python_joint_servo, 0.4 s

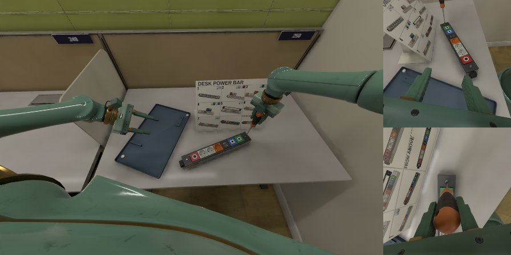R joints 99 18 -124 64 130 -74 97, 572 -172 956, 0 -1 -100, -60 -80 0, 33. L joints -10 84 -14 118 138 -38 -86, 374 278 999, 34 -75 -57, -94 -19 -30, 55. Torso joints 399. Base. Head 16 54. Camera 116 20 1426, 56 16 -81, 27 -96 0
right.servo_j([1.725, 0.317, -2.168, 1.116, 2.270, -1.297, 1.698])
right.gripper.move(0.033)
left.servo_j([-0.174, 1.460, -0.241, 2.065, 2.403, -0.658, -1.497])
left.gripper.move(0.055)
torso.move(0.399)
base.move(0.000, 0.000, 0.000)
head.move(0.275, 0.949)

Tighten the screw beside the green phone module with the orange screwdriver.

right.servo_j([1.736, 0.303, -2.197, 1.105, 2.303, -1.278, 2.501])
right.gripper.move(0.023)
left.servo_j([-0.181, 1.469, -0.234, 2.069, 2.412, -0.652, -1.503])
torso.move(0.397)
